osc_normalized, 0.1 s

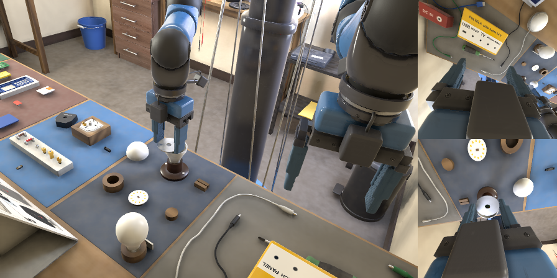R 395 -123 108, 0 0 -100, -29 -96 0, 52. L 609 193 281, 0 0 -100, 0 -100 0, 94. Base. Camera 949 105 570, -78 -19 -60, -30 95 9

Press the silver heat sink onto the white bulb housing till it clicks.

[0.000, 0.000, 0.000, 0.000, 0.000, 0.000, -0.02, 0.000, 0.000, 0.000, 0.000, 0.000, 0.000, -1.00, 0.000, 0.000, 0.000]
